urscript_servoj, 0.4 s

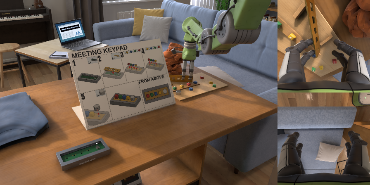R joints 60 66 -10 50 130 134 -20, 388 -735 208, 0 0 -100, 0 100 0, 126, tips 18 -74 147, 18 74 147, -18 74 147, -18 -74 147. L joints -26 24 24 46 142 115 -54, 554 -38 44, 0 0 -100, 74 -67 0, 50, tips 18 33 147, 18 -33 147, -18 -33 147, -18 33 147. Torso joints 763. Base. Camera -363 841 574, 75 -48 -46, -53 -85 1
servoj([1.0522, 1.1446, -0.1742, 0.8742, 2.2764, 2.3370, -0.3469]) # right
rq_move(0) # right
set_thumb([0.018, -0.074, 0.147]) # right
set_index([0.018, 0.074, 0.147]) # right
set_middle([-0.018, 0.074, 0.147]) # right
set_ring([-0.018, -0.074, 0.147]) # right
servoj([-0.4596, 0.4243, 0.4194, 0.8007, 2.4758, 2.0079, -0.9403]) # left
rq_move(154) # left
set_thumb([0.018, 0.033, 0.147]) # left
set_index([0.018, -0.033, 0.147]) # left
set_middle([-0.018, -0.033, 0.147]) # left
set_ring([-0.018, 0.033, 0.147]) # left
set_torso([0.763])
set_base([0.000, 0.000, 0.0000])

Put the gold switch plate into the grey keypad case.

servoj([-0.4407, 0.4443, 0.3997, 0.7840, 2.4893, 1.9823, -0.9453]) # left
rq_move(155) # left
set_base([0.000, 0.000, -0.0001])
